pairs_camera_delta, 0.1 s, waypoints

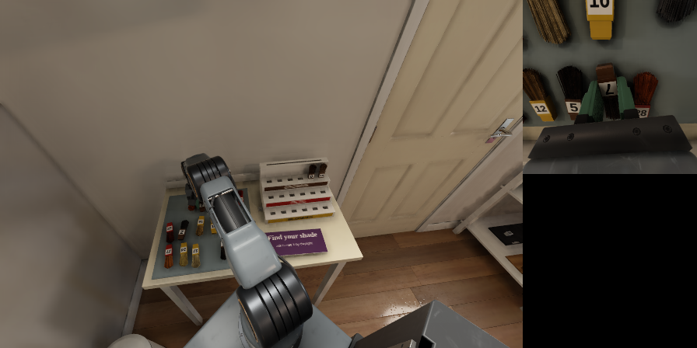R -267 132 956, 5 83 55, -97 17 -16, 23. Base. Head -48 44. Camera 783, 0 -72 -70

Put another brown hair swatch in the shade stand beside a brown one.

position x=+13 y=-22 z=-31 rotation rx=-3.8 ry=+6.5 rz=+7.1 grip=-9 | base forward=+1 left=+0 turn_left=-0.1 | head pan=-0.4 tilt=+0.2
